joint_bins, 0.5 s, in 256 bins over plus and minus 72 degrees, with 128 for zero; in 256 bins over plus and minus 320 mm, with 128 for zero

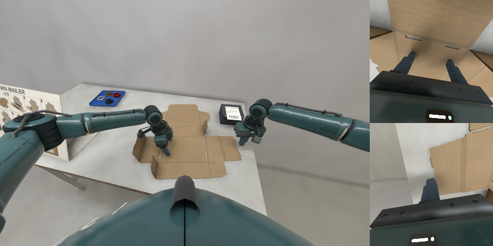R joints 73 54 -90 96 79 -78 43, 463 -276 41, 0 1 -100, -1 100 1, 0. L joints 73 31 -95 91 80 -67 -28, 463 81 16, 0 -20 -98, 100 1 0, 79. Torso joints 399. Base. Head 0 45. Camera 108 0 530, 71 0 -70, 0 -100 0

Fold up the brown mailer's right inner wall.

123 125 127 124 125 133 127 0 128 128 128 128 128 128 128 184 128 128 128 128 128 128
